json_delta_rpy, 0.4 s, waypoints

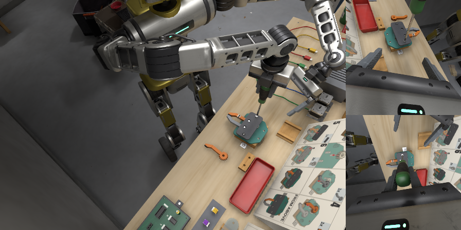R 394 137 236, 3 0 -100, 90 44 3, 29. L 410 227 118, -13 -75 -65, -99 17 0, 110. Base. Camera 661 -258 881, -49 14 -86, 50 85 -15

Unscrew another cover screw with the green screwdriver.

{"right": {"position": {"x": 0.0, "y": 0.0, "z": -8.0}, "rotation": {"roll": 0.1, "pitch": 0.5, "yaw": 9.4}, "grip": 0.00}, "left": {"position": {"x": 0.1, "y": -0.1, "z": -0.2}, "rotation": {"roll": 0.1, "pitch": -0.2, "yaw": -0.1}}, "base": {"forward": -0.5, "left": -0.1, "turn_left": 0.0}}
